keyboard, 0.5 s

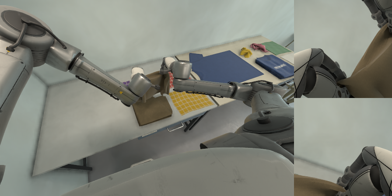R 102 488 567, -19 93 32, -6 -34 94, 1, tips 16 33 134, 24 49 134, 3 51 135, -11 51 131. L -56 489 474, -19 93 32, 6 34 -94, 2, tips 18 -47 133, 23 -66 135, 7 -65 136, -11 -59 131. Base. Head -17 54. Camera 1627, 0 82 58, 100 0 0

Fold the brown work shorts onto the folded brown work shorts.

R> x1 L> x2
